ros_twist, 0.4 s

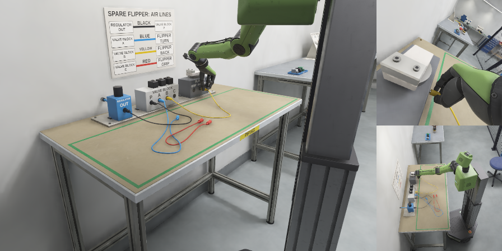R 448 -595 908, 11 1 -99, -41 -91 -6, 7, tips 14 36 124, 24 58 126, 6 58 125, -10 43 56. Base. Camera -42 713 1245, 38 -85 -37, -91 -41 -1

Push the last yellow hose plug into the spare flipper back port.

twist: {linear: {x: 0.004, y: -0.002, z: -0.001}, angular: {x: 0.01, y: 0.00, z: 0.00}}
gripper: {position: 0.000}
thumb: {thumb_x: 0.000, thumb_y: 0.000, thumb_z: 0.000}
index: {index_x: 0.000, index_y: 0.000, index_z: 0.000}
middle: {middle_x: 0.000, middle_y: 0.000, middle_z: 0.000}
ring: {ring_x: 0.000, ring_y: 0.000, ring_z: 0.000}
cmd_vel: {linear: {x: 0.000, y: 0.000}, angular: {z: 0.000}}
